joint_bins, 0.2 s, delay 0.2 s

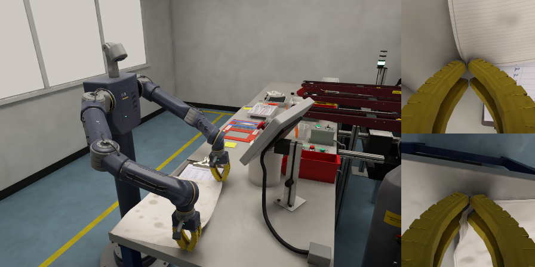R joints 74 52 -87 50 -118 89 67, 670 -608 876, 3 -1 -100, -100 8 -3, 0. L joints 67 -8 -70 54 87 -109 3, 682 -132 884, 13 -1 -99, -99 -2 -13, 2. Camera 974 -1339 1661, -29 88 -38, 95 31 -3

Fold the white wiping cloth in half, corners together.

127 125 130 120 129 124 127 0 130 122 126 113 114 146 107 9
